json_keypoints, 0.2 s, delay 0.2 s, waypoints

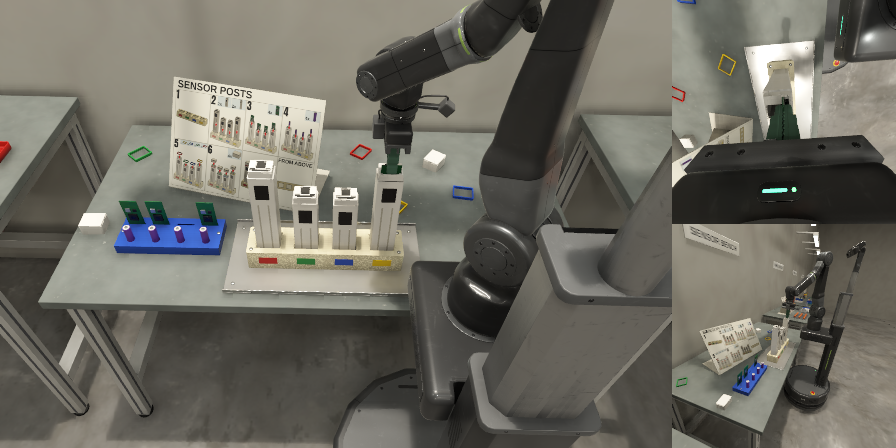R 305 173 301, 0 -1 -100, -100 -1 0, 1. Base. Camera -469 282 926, 70 0 -72, 2 -100 2
{"arm": {"points": [304.9, 174.1, 421.4, 315.1, 173.5, 301.4, 294.4, 173.2, 301.4]}, "base": [0.0, 0.0, 0.000]}

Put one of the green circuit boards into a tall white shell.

{"arm": {"points": [304.7, 174.1, 422.1, 322.9, 173.2, 302.1, 286.2, 172.8, 302.2]}, "base": [0.0, -0.2, 0.000]}
